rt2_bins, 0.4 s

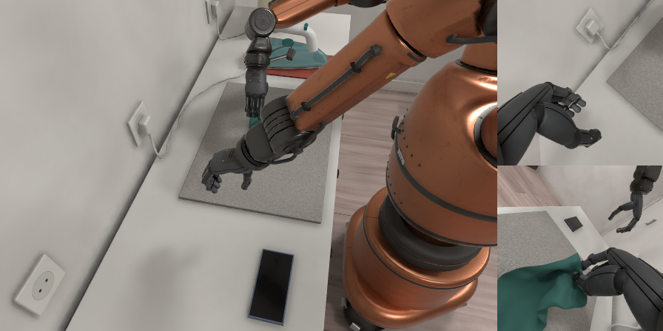R 560 18 116, -1 15 -99, -9 98 15, 0, tips 17 48 99, 17 61 105, 2 42 105, -11 48 102. L 558 299 181, -1 0 -100, -100 1 1, 41, tips 12 -12 104, 18 -66 106, 4 -65 105, -11 -66 102. Camera 416 685 730, 17 -61 -77, -97 -22 -3

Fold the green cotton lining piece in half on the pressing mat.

0 125 160 105 114 127 128 255 128 128 128 128 128 128 128 128 128 128 128 128 128 128 128 128 128 128 126 128 128 128 128 128 128 128 128 128 128 128 128
